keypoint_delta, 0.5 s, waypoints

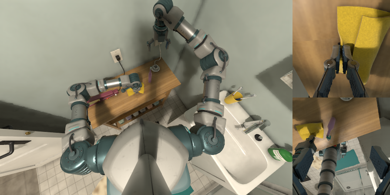R 71 512 511, 0 100 0, 99 0 14, 96. L -82 818 366, -3 100 7, -37 -7 93, 3. Base. Head -8 69. Camera 1666, 0 93 36, 100 0 0

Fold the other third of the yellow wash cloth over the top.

R500500500500499500500499500 L499479505499499504502499496 B500500500
